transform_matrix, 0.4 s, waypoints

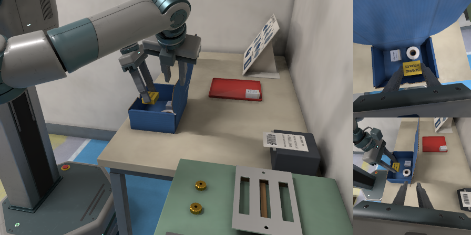R 643 -180 1010, -8 57 -82, 99 -6 -14, 31. L 516 -25 876, 34 0 -94, -1 -100 0, 59. Base. Camera 806 -909 1313, -19 85 -50, 98 21 -1
right matrix: 0.125 0.989 -0.079 0.643 0.817 -0.057 0.574 -0.180 0.563 -0.136 -0.815 1.010; gripper: 0.031
left matrix: 0.941 -0.005 0.339 0.516 -0.006 -1.000 0.001 -0.025 0.339 -0.003 -0.941 0.876; gripper: 0.059
base: 0.000 0.000 0.000

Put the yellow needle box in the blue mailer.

right matrix: 0.121 0.989 -0.084 0.643 0.821 -0.052 0.569 -0.179 0.559 -0.138 -0.818 1.010
left matrix: 0.940 -0.022 0.341 0.522 -0.020 -1.000 -0.010 -0.034 0.341 0.003 -0.940 0.818; gripper: 0.055
base: 0.000 0.000 0.001
